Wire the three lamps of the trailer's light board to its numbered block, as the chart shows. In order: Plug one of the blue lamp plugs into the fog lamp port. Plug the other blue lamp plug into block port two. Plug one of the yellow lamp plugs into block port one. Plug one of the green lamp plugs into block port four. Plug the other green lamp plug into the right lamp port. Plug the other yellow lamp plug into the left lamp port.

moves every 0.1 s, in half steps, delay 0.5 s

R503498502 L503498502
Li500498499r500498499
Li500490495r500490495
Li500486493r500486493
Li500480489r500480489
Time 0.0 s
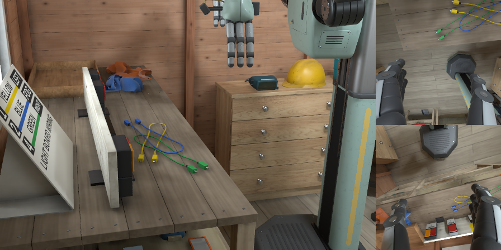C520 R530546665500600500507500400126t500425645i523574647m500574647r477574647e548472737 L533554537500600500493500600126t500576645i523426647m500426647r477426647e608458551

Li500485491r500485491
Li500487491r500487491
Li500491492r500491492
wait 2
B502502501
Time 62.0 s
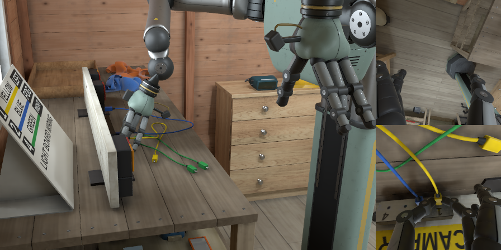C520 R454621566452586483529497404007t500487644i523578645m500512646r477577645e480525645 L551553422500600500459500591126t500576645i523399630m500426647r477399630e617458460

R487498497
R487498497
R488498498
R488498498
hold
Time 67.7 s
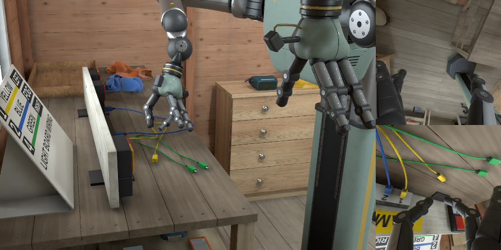C520 R481609558475587457585498448020t500480645i523603629m500518646r477601631e485521658 L551554422500600500459500591126t500576645i523399630m500426647r477399630e617458460

R532504485500466500500
R533506488500466500500
R533506488500466500500
R533508488500468500500
R532508485500468500500e489498478
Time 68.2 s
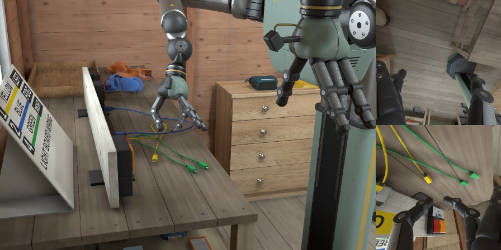C520 R490610553489587451597499477020t500480645i523603629m500518646r477601631e485522658 L551553422500600500459500591126t500576645i523399630m500426647r477399630e617459460

R531510484500466500500e487496474
R529510483500466500500
R528512484500468500500
R528514487500468500500
R528516487498466499500
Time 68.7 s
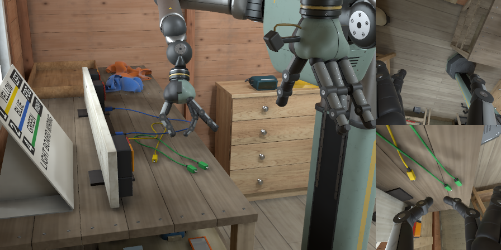C520 R498612550505587451600499508020t500480645i523603629m500518646r477601631e483523655 L551553422500600500459500591126t500576645i523399630m500426647r477399630e617458460

R524518486499468502500
R523520488499468502500
R520522491500472500500
R517524491500478500500
R516526493500484500500
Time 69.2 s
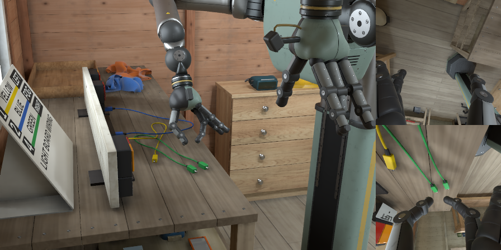C520 R506616545520587454592499539020t500480645i523603629m500518646r477601631e480524646 L551554421500600500459500591126t500576645i523399630m500426647r477399630e617458460

R510524498e495508481
R504520501
R500512503
hold
hold
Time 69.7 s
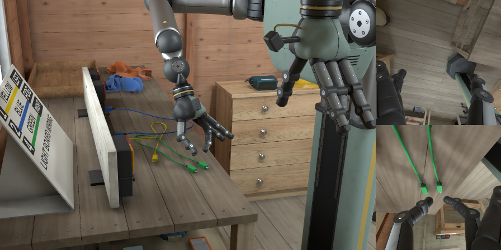C520 R511622542530587460581499559020t500480645i523603629m500518646r477601631e478527638 L551554421500600500459500591126t500576645i523399630m500426647r477399630e617458460

R502498501
hold
R502500501
R503502500500498500500
R501506498
R501510498499498502500
R503512500499498502500
R504510501500496500500
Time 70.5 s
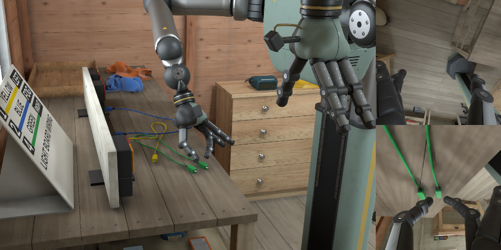C520 R512625542530587460580499559020t500480645i523603629m500518646r477601631e477529636 L551554421500600500459500591126t500576645i523399630m500426647r477399630e617458460

R503510500
R500508500500498500500
R500508500497498500500
R502506501
R500506503500498500500
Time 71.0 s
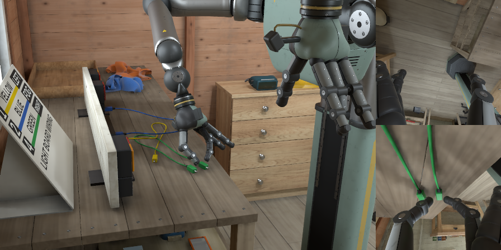C520 R512628541530587461579500561020t500480645i523603629m500518646r477601631e477530635 L551554421500600500459500591126t500576645i523399630m500426647r477399630e617458460

hold
Rt500499500
R502500501
hold
hold
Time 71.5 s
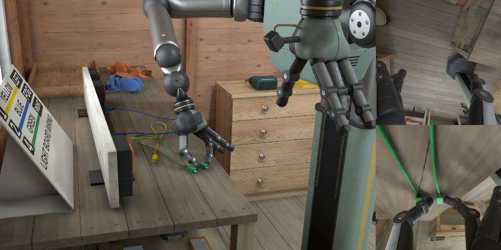C520 R512630541531586461578500563020t500480645i523603629m500518646r477601631e477532634 L551554421500600500459500591126t500576645i523399630m500426647r477399630e617458460

Rt500498500
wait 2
R500498503t500502500m500497500r500502498
Rt500504500m500495500
hold
Rt500504500m500495500
Rt500504500m500495500
Rt500501500m500499500
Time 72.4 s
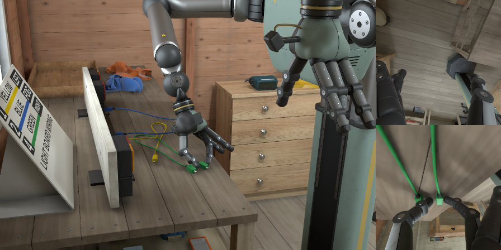C520 R512630541532587461577500563020t500480644i523603629m500518646r477601631e477532634 L551554421500600500459500591126t500576645i523399630m500426647r477399630e617458460

Rt500506497i500498502m500489495r500501499
Rt500515493i500495504m500477487r500499501
Rt500521489i500494505m500467480r500495504
Ri500494505m500469482r500493505
Ri500494505r500493505
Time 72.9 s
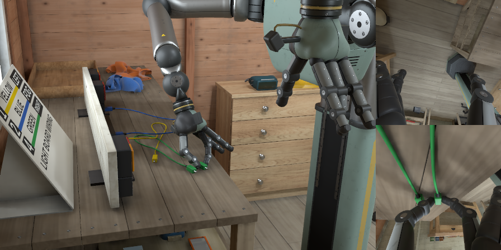C520 R512630541532587461577500563011t500484645i523603629m500513647r477600631e477531634 L551553421500600500459500591126t500576645i523399630m500426647r477399630e617458460

Ri500494505r500493505
Ri500493505r500493504
Rr500493504
hold
Ri500497501r500494503
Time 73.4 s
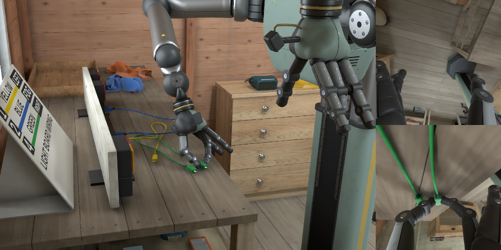C520 R512630541532587461577500563007t500486643i523596635m500511645r477593637e477531634 L551554421500600500459500591126t500576645i523399630m500426647r477399630e617458460

hold
Ri500496502r500495503
Ri500494503r500496502
R500500503i500493504
hold
hold
